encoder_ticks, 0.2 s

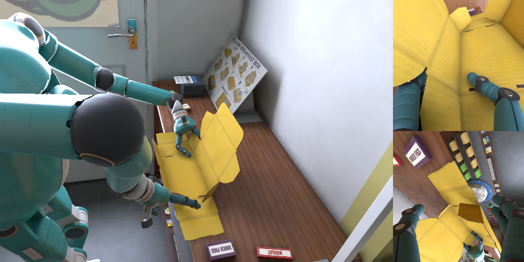R joints 110 59 -144 131 2 -42 -13, 414 -209 850, 55 20 -81, -80 40 -45, 118, tips 0 -70 146, 12 65 147, -12 65 147. L joints 42 29 -31 56 108 -59 -16, 548 86 782, 19 -87 -45, -95 -5 -30, 33, tips 0 23 143, 12 -27 147, -12 -26 146. Torso joints 486. Base. Camera 302 -723 1533, 23 76 -61, 97 -23 8
3304,2721,405,3541,2075,1572,1903,118,0,-70,146,12,65,147,-12,65,147,2530,2382,1698,2691,3275,1378,1864,33,0,23,143,12,-27,147,-12,-26,146,486,0,0,2048

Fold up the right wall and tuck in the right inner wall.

3149,2651,480,3574,2067,1270,1799,104,0,-64,146,12,54,147,-12,54,147,2527,2380,1695,2683,3264,1388,1850,37,0,29,145,12,-25,146,-12,-26,146,485,0,0,2048
